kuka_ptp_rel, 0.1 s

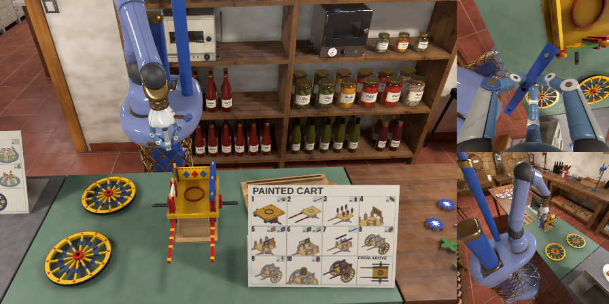R joints -1 11 19 124 -1 46 65, 392 121 252, -2 4 -100, 71 -71 -4, 16, tips 0 -22 147, 12 8 145, -10 7 145. Torso joints 595. Base. Camera 1360 317 937, -80 1 -60, 2 100 -2

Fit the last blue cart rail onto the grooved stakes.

PTP_REL {A1 -0.19, A2 1.13, A3 -0.74, A4 -2.74, A5 0.33, A6 1.35, A7 3.14}
GRIP(0.9)
